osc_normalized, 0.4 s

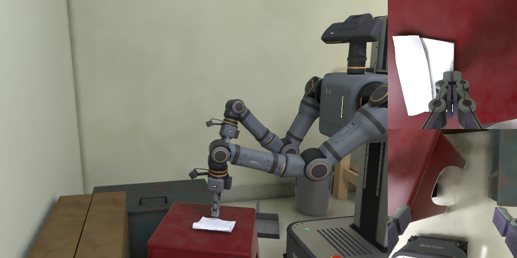R 520 -194 575, 34 19 -92, 0 -98 -21, 106. L 600 81 470, 2 -14 -99, -45 -88 12, 0. Camera 849 1176 1007, -16 -96 -21, -99 16 -2

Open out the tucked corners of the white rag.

[0.000, 0.000, 0.000, 0.000, 0.000, 0.000, -1.00, 0.025, 0.057, 0.049, 0.074, 0.003, 0.022, 0.72]
